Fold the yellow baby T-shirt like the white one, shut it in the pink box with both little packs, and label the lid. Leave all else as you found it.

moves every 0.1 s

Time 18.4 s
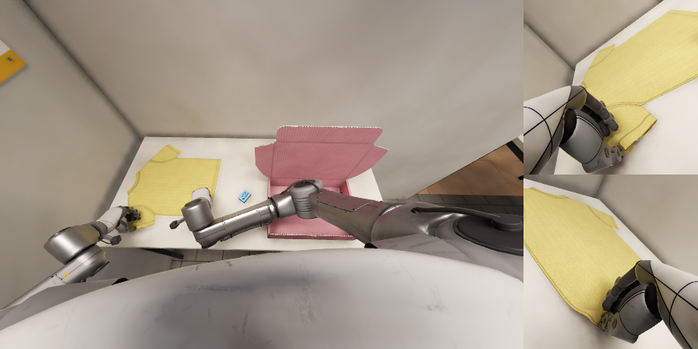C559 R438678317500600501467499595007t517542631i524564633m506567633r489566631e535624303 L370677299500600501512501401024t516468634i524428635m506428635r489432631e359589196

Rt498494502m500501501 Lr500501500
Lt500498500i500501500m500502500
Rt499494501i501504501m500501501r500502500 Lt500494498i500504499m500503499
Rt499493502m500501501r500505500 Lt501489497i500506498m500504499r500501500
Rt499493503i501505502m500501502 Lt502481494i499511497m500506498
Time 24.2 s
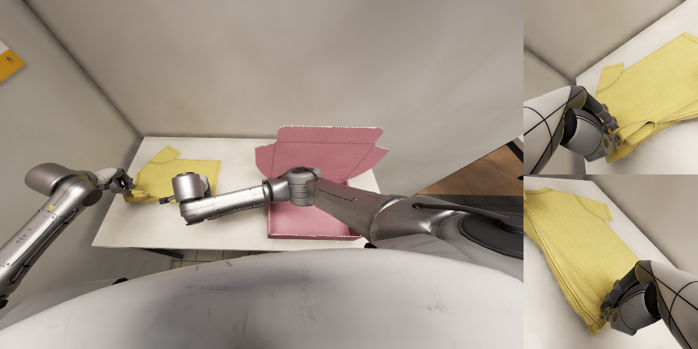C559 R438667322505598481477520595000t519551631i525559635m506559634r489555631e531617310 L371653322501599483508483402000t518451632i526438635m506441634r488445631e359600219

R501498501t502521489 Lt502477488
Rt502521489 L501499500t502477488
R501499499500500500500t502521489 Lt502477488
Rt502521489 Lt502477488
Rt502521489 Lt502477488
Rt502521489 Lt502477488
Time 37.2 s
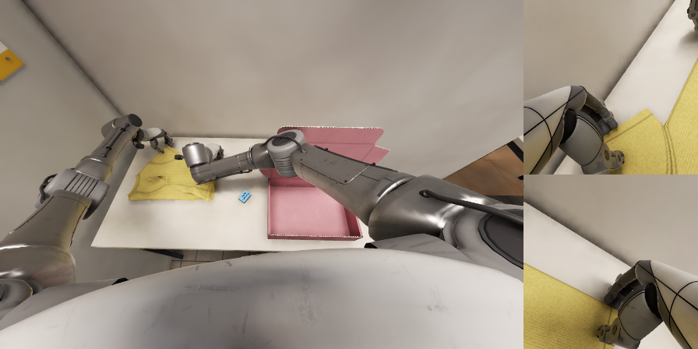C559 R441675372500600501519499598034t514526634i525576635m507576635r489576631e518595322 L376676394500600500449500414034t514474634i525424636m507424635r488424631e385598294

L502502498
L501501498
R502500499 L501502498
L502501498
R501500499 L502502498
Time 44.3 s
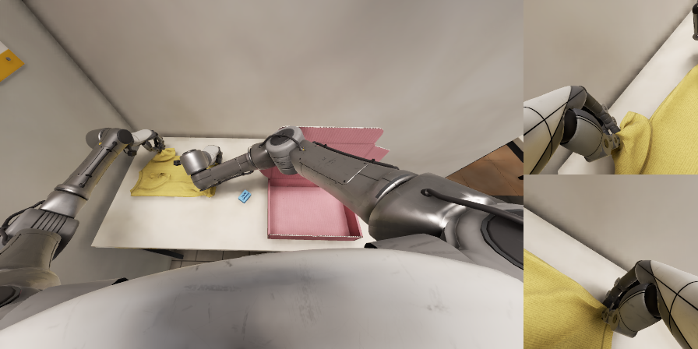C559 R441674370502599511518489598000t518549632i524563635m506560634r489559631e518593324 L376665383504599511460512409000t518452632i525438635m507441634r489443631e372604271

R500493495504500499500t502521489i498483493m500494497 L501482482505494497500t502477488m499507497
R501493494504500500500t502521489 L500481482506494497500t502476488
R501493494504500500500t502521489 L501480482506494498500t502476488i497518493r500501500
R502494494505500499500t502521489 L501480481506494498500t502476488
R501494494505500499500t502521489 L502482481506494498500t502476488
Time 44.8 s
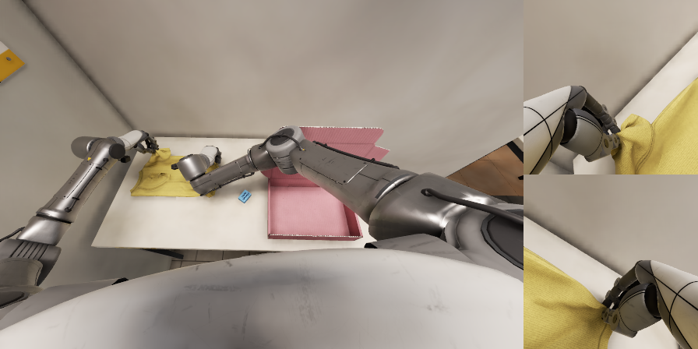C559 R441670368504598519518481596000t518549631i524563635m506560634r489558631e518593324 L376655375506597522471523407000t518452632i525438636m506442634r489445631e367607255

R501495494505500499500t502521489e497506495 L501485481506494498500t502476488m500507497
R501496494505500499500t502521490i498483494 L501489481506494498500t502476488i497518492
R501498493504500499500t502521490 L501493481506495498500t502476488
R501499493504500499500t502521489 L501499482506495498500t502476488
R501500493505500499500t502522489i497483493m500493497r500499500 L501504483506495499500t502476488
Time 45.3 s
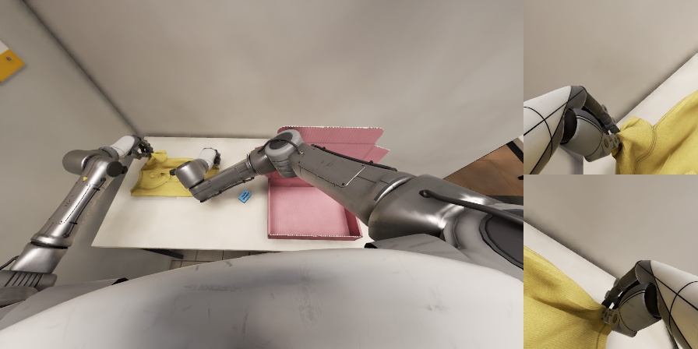C559 R441669366505596527518473595000t518549632i525563635m506560634r489558631e518595322 L376652366507594533481533408000t518452632i524438636m506442634r489445631e368613240

R501500493505499499500t502522489 L501508482506494499500t502476488
R501500493505499499500t502522489 L501510482507494499500t502476488
R501500493505499499500t502522489i498482493 L501512483507494499500t502476488
R501500493505500499500t502522489 L501513484507495499500t502476488
R501500494505500499500t502522489 L501513484507495499500t502476488
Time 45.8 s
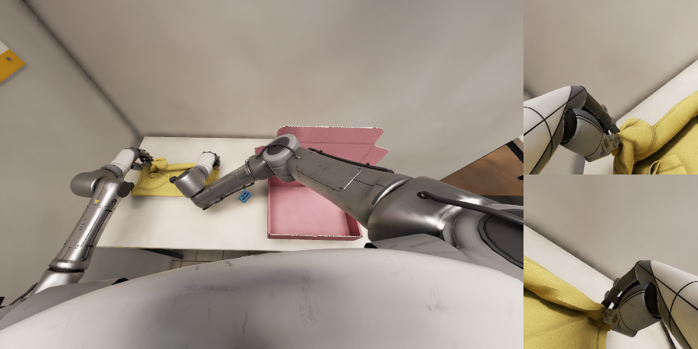C559 R441670363507594535516465592000t518549632i526562635m506559634r489557631e516597320 L376657359505590543490544411000t518452632i524438636m506442634r489445631e377622228

R501500494505499500500t502522489 L501512484506495500500t502476488
R501501494504499500500t502522489 L501511485505495500500t502476488
R501501494504499499500t502522489e498509492 L501511487505496500500t502476488
R501502494504500499500t502522489e498511490 L501510487505496500500t502476488
R501502494504500500500t502522489e498511490 L501510487505496500500t502476488i498519492
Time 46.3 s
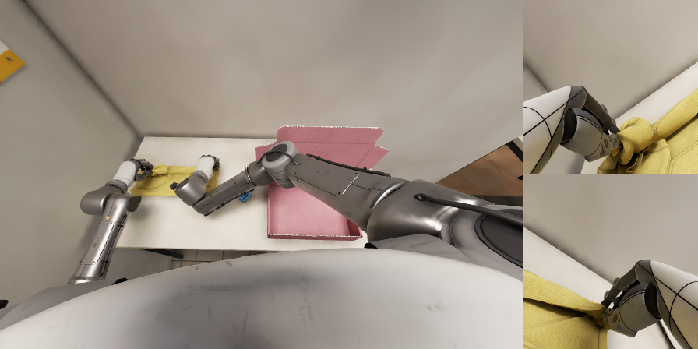C559 R441670361507590543515457589000t518549632i526562635m506559634r489557631e516601317 L375663352501585553498553415000t518452632i524438636m506442634r489445631e388629219

R501502494504499500500t502522489e498510491 L501510487505497500500t502476488
R501502494505499499500t502522489e498510490 L501510488505497500500t502476488
R501503494505499499500t502522489e498511489 L501511489505496500500t502476488
R501502495t502522489e498509491 L502508491504497500500t502476488
R501500497502500500500t502522489 L501504494502498501500t502476488
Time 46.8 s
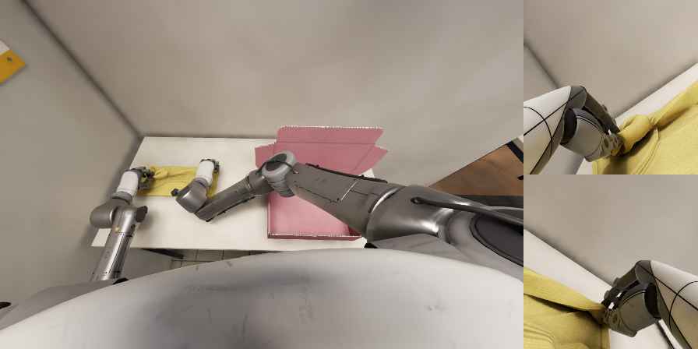C559 R441672359508587548513451586000t518549632i526562635m506559634r489557631e516606313 L375668347498580559502559420000t518452632i524438636m506442634r489445631e396633213

Rt502522489 L501501498t502476488
Rt502522489 Lt502476488
Rt502522489 Lt502476488
R501499499t502522489 Lt502476488
Rt502522489 Lt502476488
Rt502522489 Lt502476488
Rt502522489 L501499500t502476488
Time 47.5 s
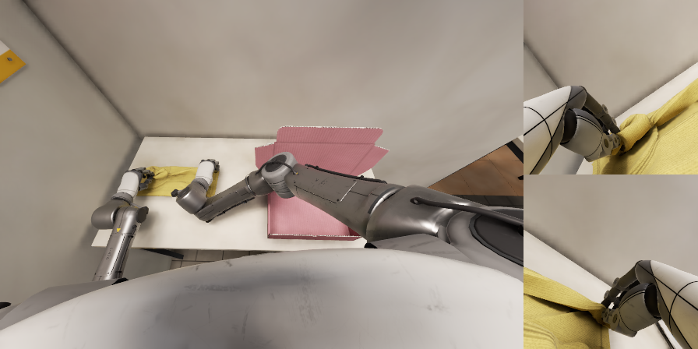C559 R441672359508587549513450586000t518549632i526562635m506559634r489557631e515606313 L375669347497580559503560420000t518452632i524438636m506442634r489445631e397634213

Rt502522489 Lt502476488
Rt502522489 Lt502476488
Rt502522489 Lt502476488
Rt502522489 Lt502476488
R501499499498500501500t502522489 L500499498499501500500t502476488
R501500499496500501500t502522489 L500499496496503500500t502476488
R501501498495500501500t502522489 L500499494495504500500t502476488
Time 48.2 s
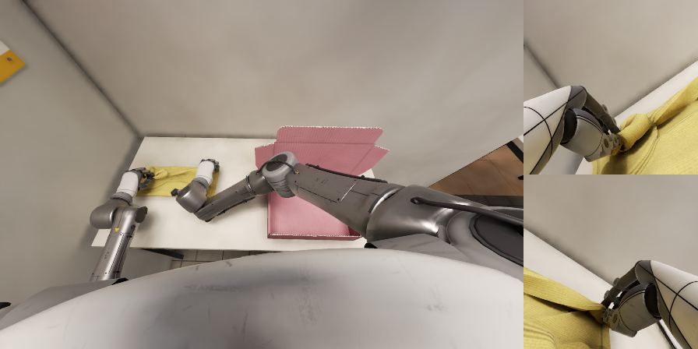C559 R441672359507588547513452587000t518549632i526562635m506559634r489557631e516606313 L375669347498581559502559419000t518452632i524438636m506442634r489445631e395633213

R501500498495500501500t502522489 L500500494495504500500t502476488
R502500498494500501500t502522489 L500500494494504500500t502476488
R502500499494500501500t502522489 L500499494494504500500t502476488
R501501499494500501500t502522489 L500499494495504500500t502476488
R501500498495500501500t502522489r500499500 L500500494495504500500t502476488
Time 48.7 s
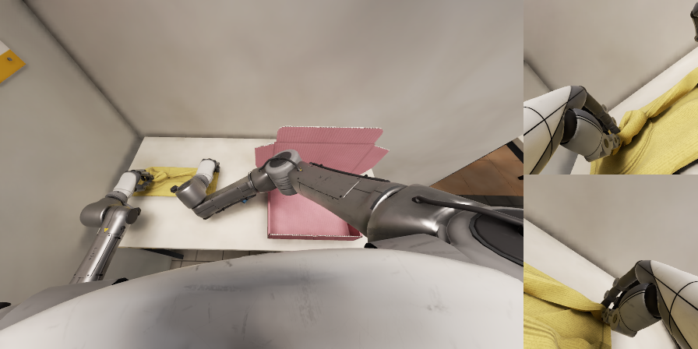C559 R441673358506593537514462592000t518549632i526562635m506559634r489557631e518606315 L374670343502587549495549413000t518452632i524438636m506442634r489445631e385626211

R501500498495500501500t502522489 L500500494494504500500t502476488
R501500498495500501500t502522489 L500499495494504500500t502476488
R502500499496500501500t502522489 L500499496496503500500t502476488
R502500499t502522489 Lt502476488
Rt502522489 Lt502476488
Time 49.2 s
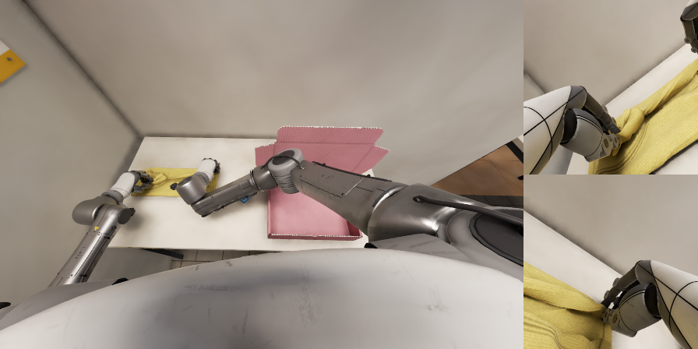C559 R441674357505595530515469594000t518549632i526562635m506559634r489556631e520606316 L374670341505591542491543410000t518452632i524438636m506442634r489445631e378621212

Rt502522489 Lt502476488
Rt502522489 Lt502476488
R501499500499500500500t502522489 L501500501498500500500t502476488
R501499501497500501500t502522489 L501501503496500501500t502476488
R501499503495500501500t502522489 L501501505494500501500t502476488
R501499503495500501500t502522489 L501501505494500501500t502476488
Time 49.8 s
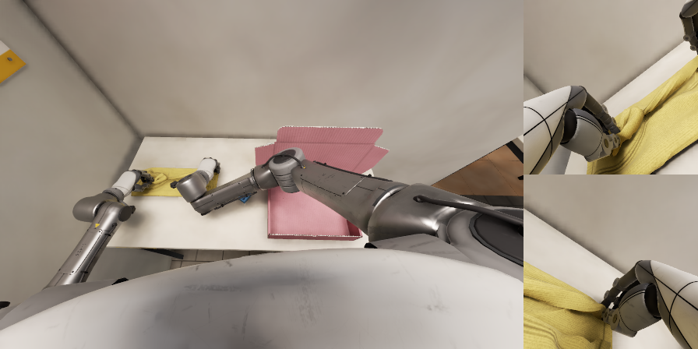C559 R441674358504596527515473595000t518549632i526562635m506559634r489556631e520605316 L374671342504593538490538408000t518452632i524439636m506442634r489445631e378621214

R501500502496500501500t502522489 L501501505494500501500t502476488
R501499502496500501500t502522489 L501502505494500501500t502476488
R501499502495500501500t502522489e499493506 L501502505494500501500t502476488
R502499502495500501500t502522489 L502502505494500501500t502476488
Rt502522489 L502500503496500501500t502476488
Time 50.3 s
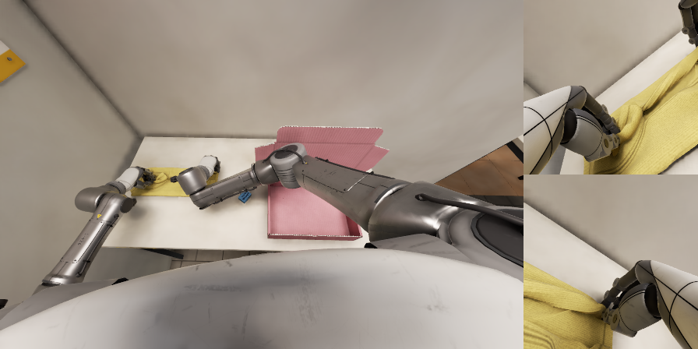C559 R441674359503598519515481597000t518549632i526562635m506559634r489556631e521603319 L374673345503596528490528405000t518452632i524439636m506442634r489445631e376621221

R501499500499500500500t502522489e497496501 L501499501498500500500t502476488
Rt502522489 Lt502476488
Rt502522489 Lt502476488
Rt502522489 Lt502476488
Rt502522489 Lt502476488
Rt502522489 Lt502476488
Rt502522489 L502499500t502476488
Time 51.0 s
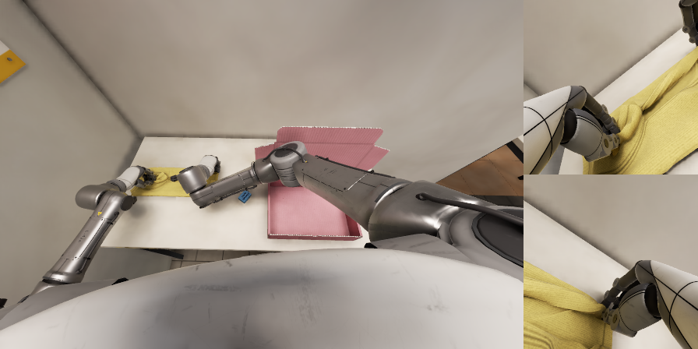C559 R441675359503598517515482597000t518549632i526562635m506559634r489556631e521602319 L374673345503597526490526404000t518452632i524439636m506442634r489445631e375620221

Rt502522489 Lt502476488
Rt502522489 Lt502476488
Rt502522489 Lt502476488
Rt502522489 Lt502476488
R501499499499500500500t502521490i496484493r500501500 Lt502477489i498517493m500506497
R501499499497500500500t500511495i497490496m500497499r500503500 L501499499497500501500t501488495i499511496m500502499r500497500
R501499500496500501500t499496501i498497499m501502501r500506500 L501499499495500501500t499502500i500503498m500498500r500494500
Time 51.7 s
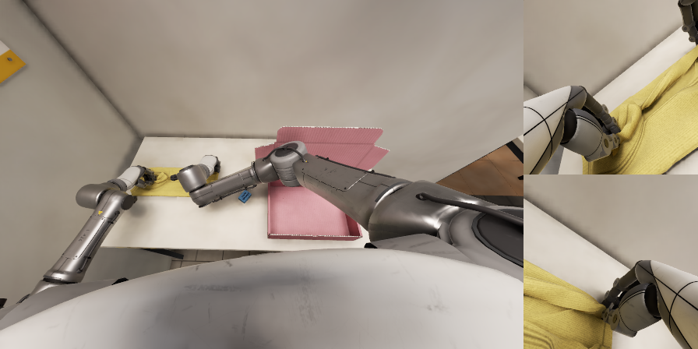C559 R441675359503599515515485598000t518548632i526562635m506560634r489558631e521602319 L374674345502597523490523403000t518452632i525439636m506442634r489444631e375620222

R502500500496500501500t498486502i499504500m501507501r500509500e500495504 L502499499494500501500t498513502i500496500m500492501r500492500
R502500499495500501500t498488503i499502500m501505501r500505500e499492506 L502499499495500501500t498510502i500499500m500496501r500495500
R501499498495500501500t498487502i500506501m500506501r500506500 L502499498495500501500t498511502i500495501m500494501r500494500
R501498498495500501500i500505500m500505500r500506500e499491506 L502498497494500501500t499508500i500494500m500494500r500493500
R501498497495499501500t499496500 L502498496494499501500t499506500r500493500
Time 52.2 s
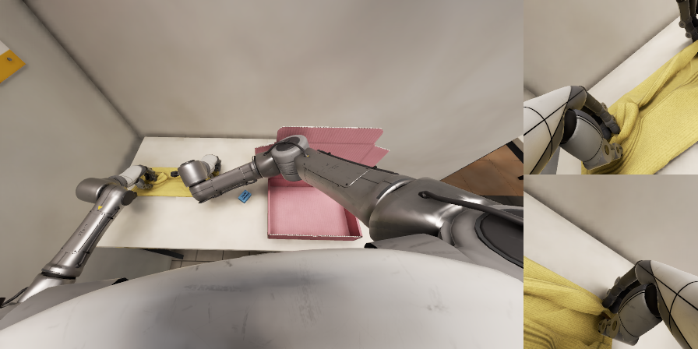C559 R441675358501600506515494599020t515532635i525568635m507568635r489569631e522599322 L375674344501599513490513401018t516467634i525433635m506433635r488433631e374619225

R501498495495498500500e500491507 L502498494494499500500
R502499493495498500500e501494505 L502499492494499500500t500501500
R501498492495498500500e502496503 L502499490493499501500
R501499490495498501500e503499502 L502499489493500501500
R501499489495497501500 L502499487494500500500
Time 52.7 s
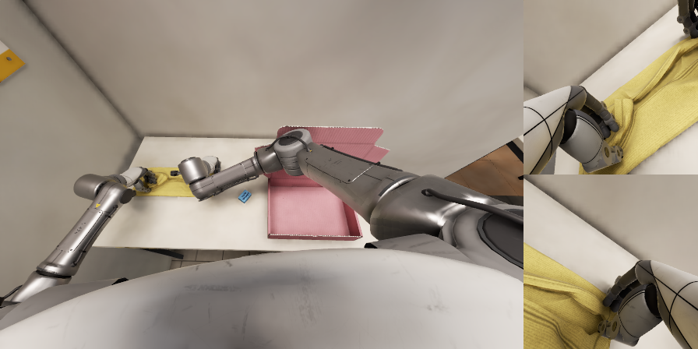C559 R441675354500600497511503599022t515531634i525569635m507569635r489570631e523596325 L375673339500600502491502400021t515468634i525431635m506431635r488430631e372617226

R501499488495497501500 L502499487494499500500
R501499488495498500500 L502499486493499501500
R501499487495498500500 L502498487493499501500
R501499487496497501500 L502499488494499501500
R501499486496497501500 L502499490494499501500
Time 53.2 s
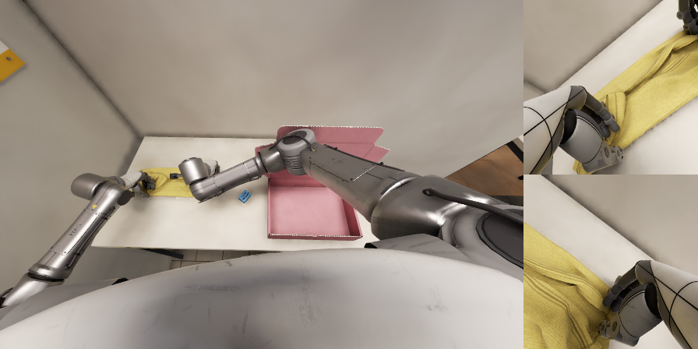C559 R441675347499599489506511599022t515531634i525569635m507570635r489570631e526597325 L376674332499600491493491401022t515468634i525431635m506431635r488430631e370615225

R502498486497497500500 L503498491495499500500
R503495485500496500500 L503495491499499500500
R504490484503495500500 L503492491503499500500
R507484483504494500500e507493507 L504486491504499500500
R510478482504494500500e509490509 L504481492505498500500
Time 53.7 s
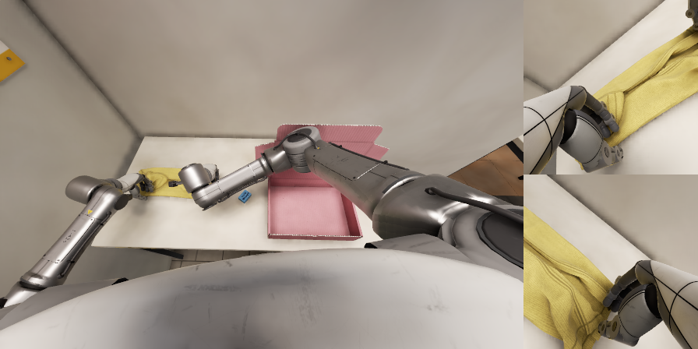C559 R443670340500600492498508600022t515531634i525569635m507570635r489570631e529596327 L377669328499600492495492400022t515468634i525431635m506431635r488430631e369614220

R512474483505494500500e512489510 L504479492505498500500
R513471481505494500500e511490509 L504476493505498500500
R513469480504494500500e510489509 L505475493504498499500
R511473483503495500500e507490508 L504477495504499499500
R507484490 L502487497
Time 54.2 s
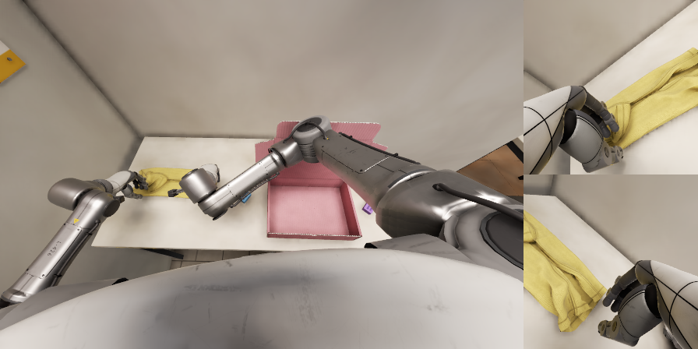C559 R448657331499600500489500599022t515531634i525569635m507570635r489570631e535591332 L378659326500600500498500400022t515468634i525431635m506431635r488430631e369612213

L501495499
hold
hold
hold
Re501507496
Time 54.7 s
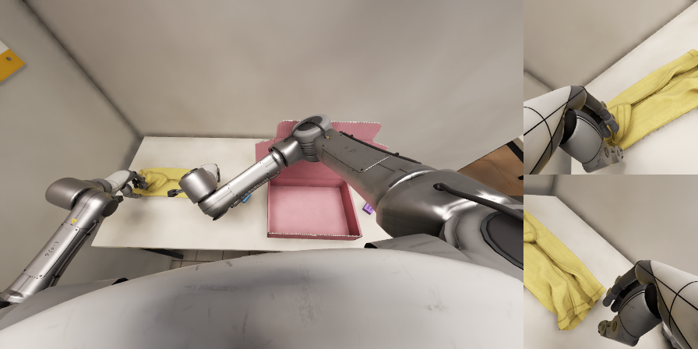C559 R449655331500600500488500599022t515531634i525569635m507570635r489570631e536590332 L378658326500600500498500400022t515468634i525431635m506431635r488430631e368612213

Re506524487
R501500499e509538478
R501500499e508544472
Re505543468
Re503541466
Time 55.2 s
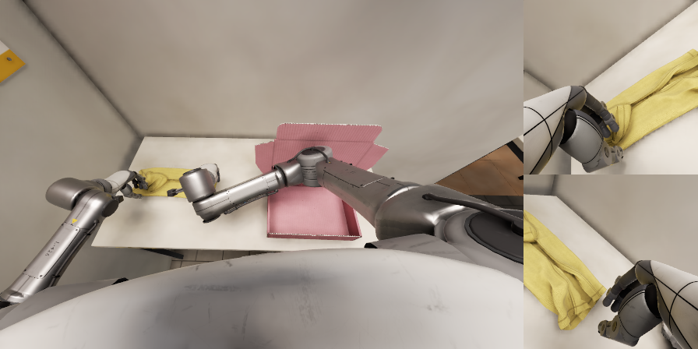C559 R448655331500600499488501599022t515531634i525569635m507570635r489570631e539608321 L378658326500600500498500400022t515468634i525431635m506431635r488430631e368612213

Re500538464
Re498535462
Re497525469
hold
hold
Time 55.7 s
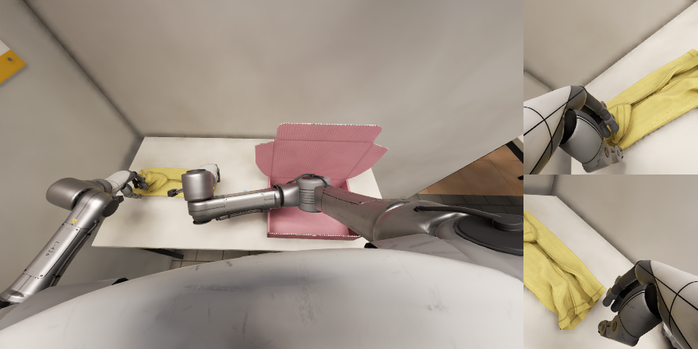C559 R449656331500600499488501599022t515531634i525569635m507570635r489570631e539622307 L378658326500600500498500400022t515468634i525431635m506431635r488430631e368612213

R501500500501500500500
hold
R502499499 L501499500t500499500i500501500r500501500
R505498496500498500500 L497499512499498501500t501496500i500504500m500504500r500504500
R509497494500496500500 L493499527497497501500i500505500r500505500
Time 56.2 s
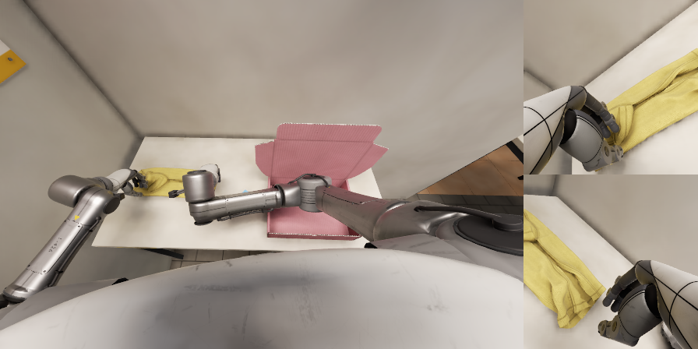C559 R450656330500600500486500599022t515531634i525569635m507570635r489570631e540622307 L378659330500600499500499400017t516466634i525433635m506433635r488432631e368612216

R512497494500496500500 L491500536496496500500t501496500m500505500r500504500
R513498495500496500500 L492500536496496500500t500495499i499503499m500501500
R512498494500495500500 L494500533497495500500t500501500i500501500
R512497493500495500500 L497500530497496501500t500501500m500501500
R512497493500495500500 L500505528497497501500t500493498i500504499m500503499
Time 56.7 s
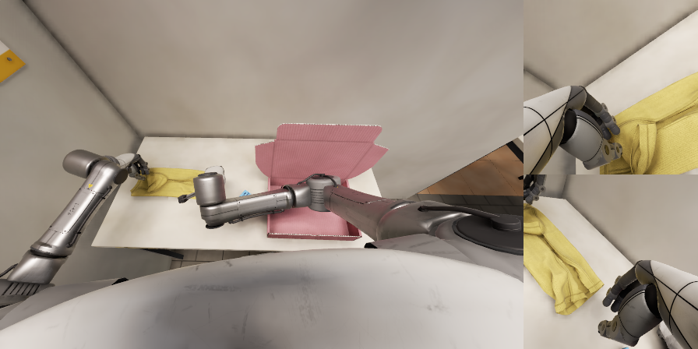C559 R456655327500600500478500598022t515531634i525569635m507570635r489570631e547623307 L374660347500600491507491401012t516464634i525436635m506435635r489435631e368614236

R512497493500495500500 L502509528496499500500t501484495i499508497m500505498
R512497494500496500500 L504515528496500500500t500501501i500499501m500500501
R512498494500496500500 L506518526497500500500m500498501
R512498495500495500500 L506518520497500500500i500495502
R512497494500495500500 L507514514497500500500
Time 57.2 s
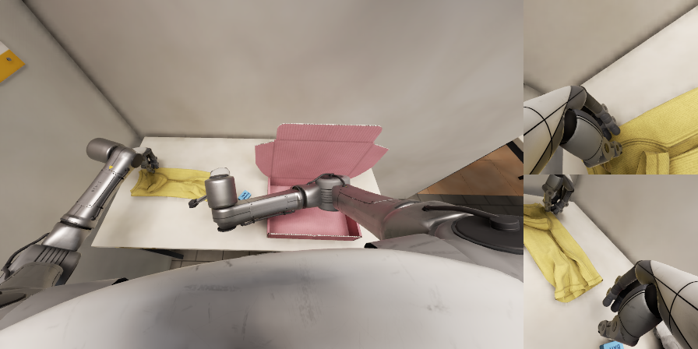C559 R461654324500600500470500595022t515531634i525569635m507570635r489570631e554624307 L376669359501599484507484402011t516463634i525436636m506436635r489435631e373615253

R512497494500495500500 L508509504498501501500
R512498494500496500500 L510504494500503501500
R512498495500496500500 L513502485501504500500
R512498495500495500500e515496505 L515501480500504500500
R512498495500495500500 L516500478500504500500
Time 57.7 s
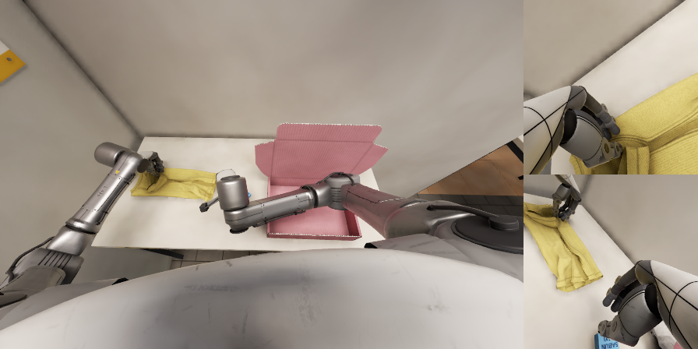C559 R467653322500600501462499592022t515531634i525569635m507570635r489570631e562623308 L381671354500599483502483401011t516463634i524436636m506436635r489435631e374617251

R512498496500495500500 L517500477500504500500
R512498496499496500500 L517500476500506500500
R512498496499496500500 L516500476500508500500
R512498496500495500500 L515499475499510500500
R512499496500495500500 L515499474499510500500
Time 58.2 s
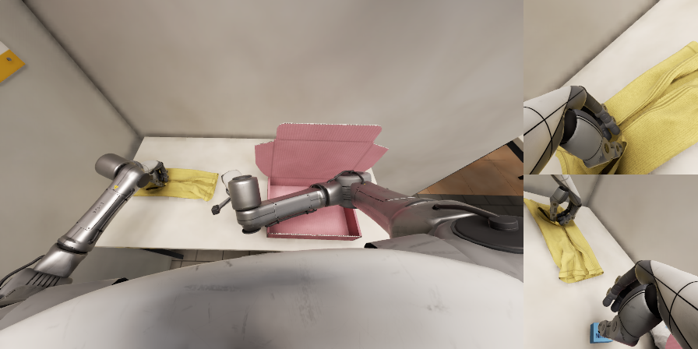C559 R472652320500600500454500589022t515531634i525569635m507570635r489570631e569621309 L389671342497599483488483402011t516463634i524436636m506436635r489435631e372617241

R512499496500495500500 L516499476500511499500
R512499497500495500500 L517499479500511499500
R512499497500496500500 L517499486500511499500
R512499497500496500500e516493503 L517498493500512500500
R513499498500495500500 L517496497500514499500t499504500i500496500m500496500r500496500
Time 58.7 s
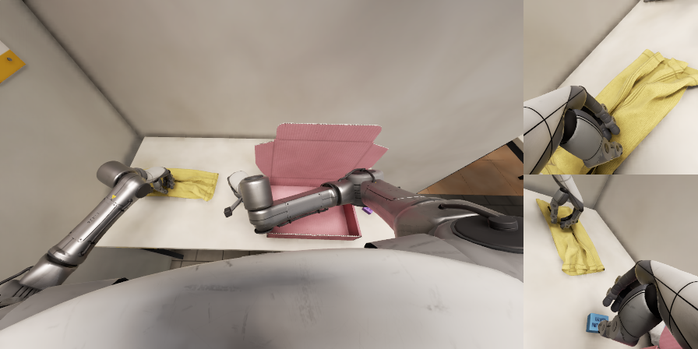C559 R478652319500600501448500585022t515531634i525569635m507570635r489570631e577619310 L397671335494599484471484406011t516463634i524436636m506436635r489435631e369615235

R512499498500495501500 L517494499501515499500t499507500i500493500m500492500r500493500e496495507
R512500498500497500500 L518492499501516499500t498510499i500490499m500490500r500490500
R511499498 L519489499502516499500t498511499i500489499m500489500r500489500
R512499498500499500500 L518488499502516498500t498511500i500489500m500489500r500489500
R512499498 L518488499501516498500t499508500i500491500m500492500r500492500
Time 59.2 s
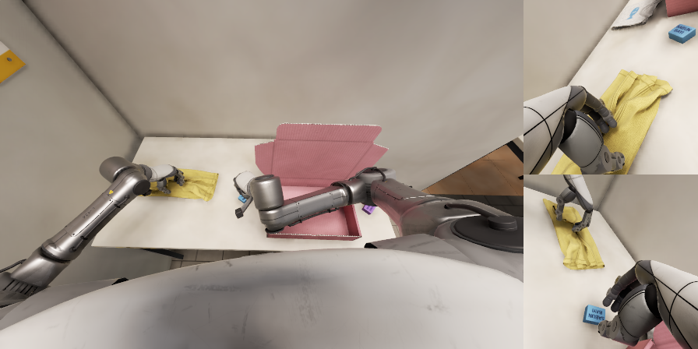C559 R484652319500600501443499582022t515531634i525569635m507570635r489570631e584617309 L406667335492599489443487419042t514478634i524420635m506420635r488419631e366612238

R512500498 L518488500501516499500
R512500498500499500500 L519489500501516499500
R512500499 L519492500501516498500t500501500
R512499499 L518494500501516498500
R511499498 L518496500501516499500
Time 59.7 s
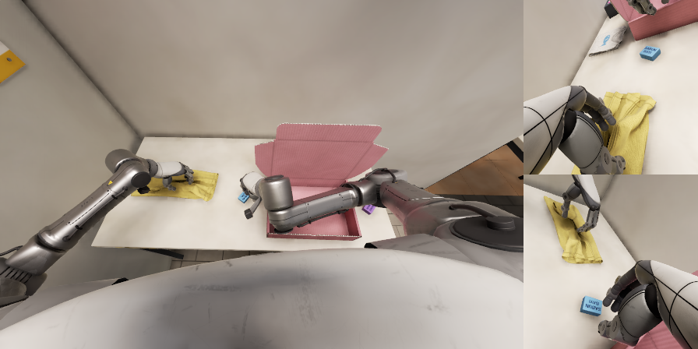C559 R489652318500600501442499582022t515531634i525569635m507570635r489570631e591616307 L415663335492599494421490439048t513481634i524417635m506417635r488417631e364607244

R512499498500499500500e513493500 L519498500501515499500
R512499498 L519499501500515499500
R512499499 L519500502500515499500
R511500498500499500500 L519500503500515499500
R511500498 L519501503500515499500
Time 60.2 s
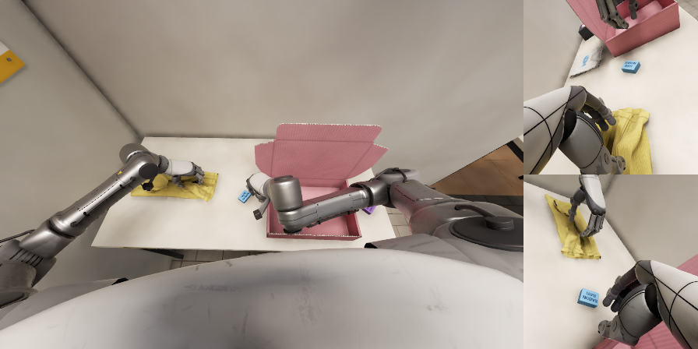C559 R494652318500600501441499581022t515531634i525569635m507570635r489570631e597613306 L424663336492600497409491461048t513481634i524417635m506417635r488417631e365606253

R511500498 L519501503500515499500
R512499499 L519502503500515499500
R512499499500499500500 L519503504500515499500
R511499499 L519504504500515499500
R511500499 L519505504500515499500
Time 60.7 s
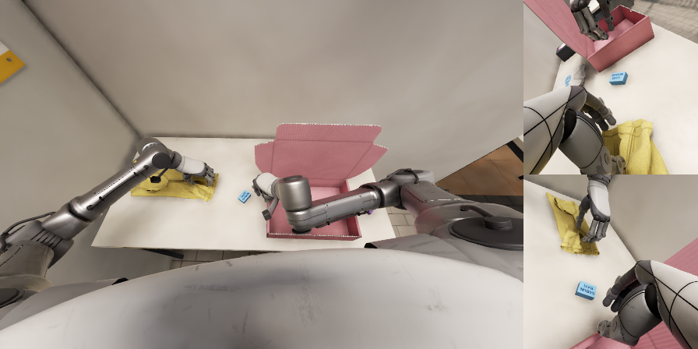C559 R500652317500600501440499580022t515531634i525569635m507570635r489570631e603611304 L435665339493600499401493490048t513481634i524417635m506417635r488417631e369607264

R511500499500499500500 L519505504501514499500
R508499499 L513503503501510499500
L506501501
hold
hold
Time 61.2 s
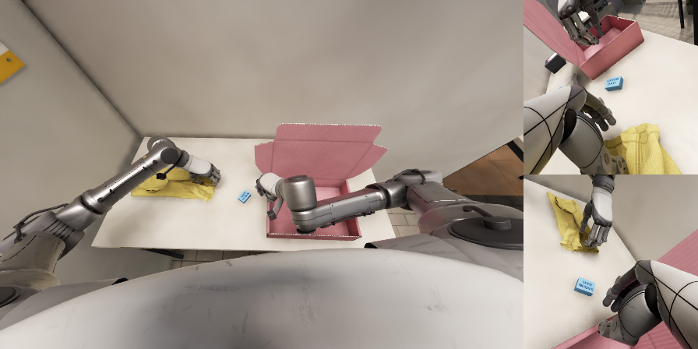C559 R503652317500600501439499579022t515531634i525569635m507570635r489570631e606609302 L439667340494600501400494502048t513481634i524417635m506417635r488417631e372607269

hold
R501500499
hold
L500499499
hold
R500499499
hold
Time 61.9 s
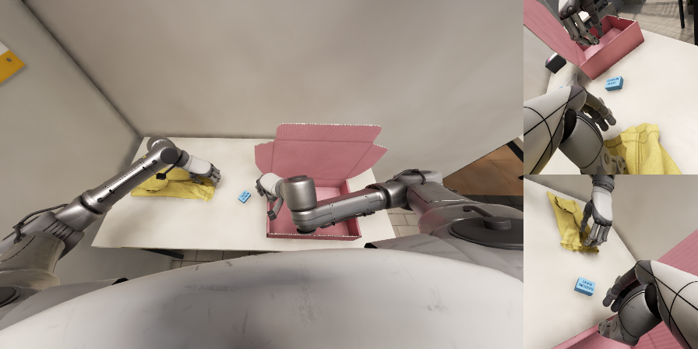C559 R503652317500600501439500580022t515531634i525569635m507570635r489570631e607609302 L439667340494600501400494501048t513481634i524417635m506417635r488417631e372607269

L500499499
L500501499t500497500i500502500m500503500r500503500
L501504500i500501500m500501500
L501508500499500501500t501489499i500505500m500503500
L501509501t500499500i500501500m500501500
L502509501t500496500i500502500m500502500
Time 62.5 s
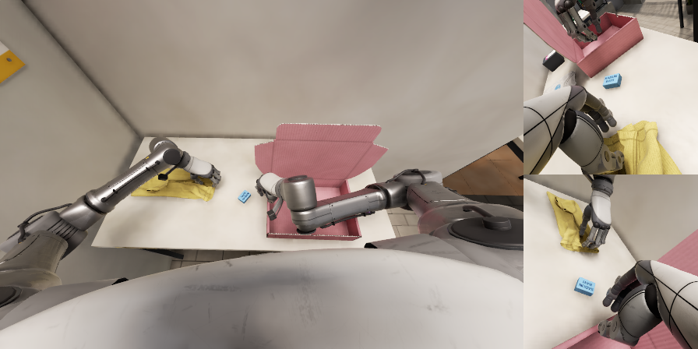C559 R503652317500600501439499580022t515531634i525569635m507570635r489570631e607609302 L439670341493600500400493501038t515474634i524420635m506420635r488419631e373608270

L502509501t499504500m500500501
L501509501m500500501
L501509501m500499500
L501507500m500500499
L501504499
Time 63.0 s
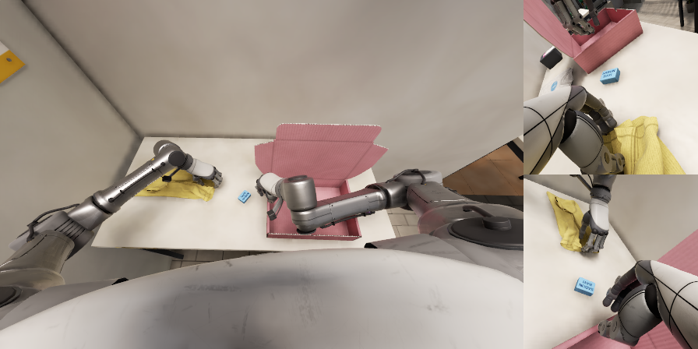C559 R503652317500600501439499580022t515531634i525569635m507570635r489570631e607609302 L439675342493600500400493501042t514478634i524421635m506420635r488420631e376610270

hold
hold
hold
hold
L500501500
L500503500
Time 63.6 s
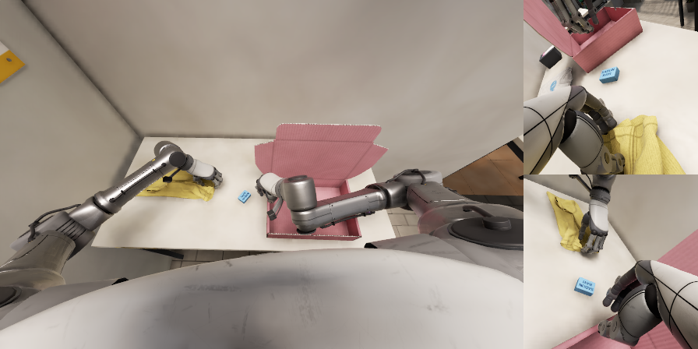C559 R503652317500600501439499580022t515531634i525569635m507570635r489570631e607609302 L439676342493600500400493501042t514478634i524421635m506420635r488420631e376610270

L500503499
L500503499
L500503499
L500503499
L500503499
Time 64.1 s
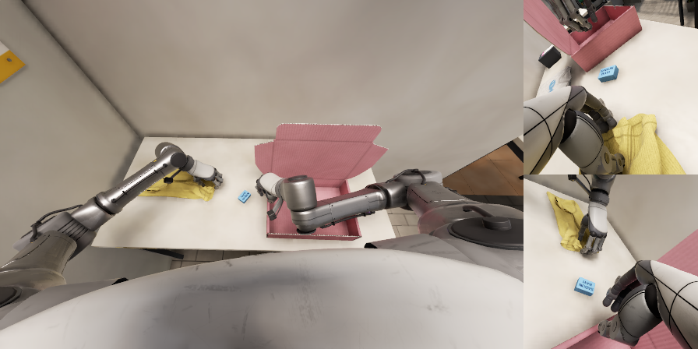C559 R503652317500600501439499580022t515531634i525569635m507570635r489570631e606610302 L439677342493600500400493502042t514478634i524421635m506420635r488420631e376611270

L499504499i501499501m500500501
L499503499
Lt500500501
hold
Lm500499500
L499503498i500498501
hold
Lt500500499i500497500
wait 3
Lt500498500i500501500m500502500r500502500
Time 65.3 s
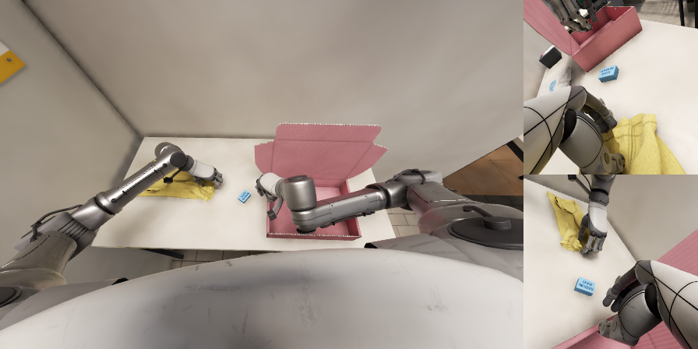C559 R503652317500600501439499580022t515531634i525569635m507570635r489570631e606609303 L439677342494600500400494502042t514478634i525421635m507420635r488420631e376611270

Lt500492499i500503500r500505500
Lt501481496i499510498m500505499r500505500
Lt503471492i499516497m500508498r500504500
Lt502475492i499517496m500509498r500504500
Lt500484495i499511498m500508499r500505500
